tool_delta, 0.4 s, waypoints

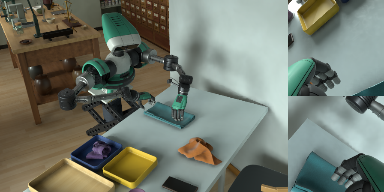R -38 973 1693, 24 95 21, 71 -32 63, 39, tips 15 20 124, 21 74 126, 4 74 126, -13 75 122, -27 76 109. L 146 973 1556, 13 98 18, 56 -22 80, 40, tips 15 -20 124, 21 -74 125, 4 -74 125, -13 -75 122, -28 -77 110. Base. Camera 1075, -3 47 88, 100 6 0

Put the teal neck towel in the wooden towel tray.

R501500498501500500501t500499500i500500500m500500500r500501500l500500500 L500501496501500499501t500500500i500500500m500500500r500500500l500500500 B500500500
